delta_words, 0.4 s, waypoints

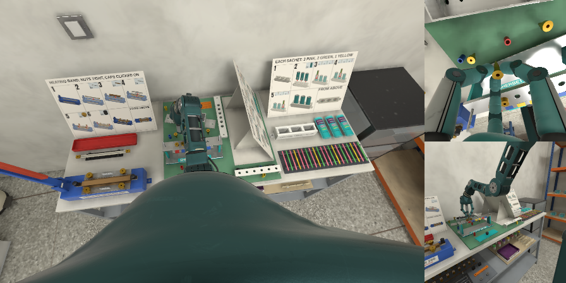R -127 756 473, 0 100 0, 68 1 -73, 12, tips 0 -11 152, 15 9 152, -12 7 152. Base. Head -7 62. Camera 874, 0 88 47, 100 0 0

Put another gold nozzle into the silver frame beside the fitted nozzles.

R right 21 up 53 near 62 tipaway 0 close 12t500508496i486493492m514494492
